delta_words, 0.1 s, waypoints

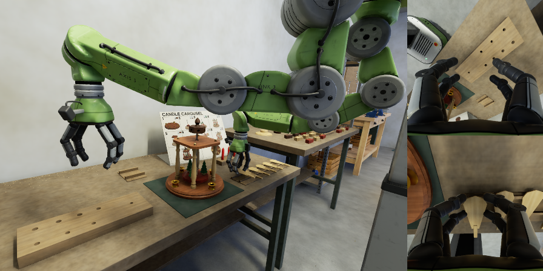R 176 358 891, 0 100 0, 74 0 67, 29, tips 19 -23 146, 18 23 146, -18 24 146, -18 -24 146. L -257 180 472, 1 100 0, -100 1 9, 63, tips 19 39 146, 18 -39 147, -18 -39 147, -18 38 146. Base. Camera 1160, 1 22 97, 100 -5 0

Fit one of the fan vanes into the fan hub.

R up 7 tipaway 0 close 15t500506498i500492498m500489497r500510497 L right 1 tipaway 0 close 1t500500500i500500500m500500500r500500500 B500500500
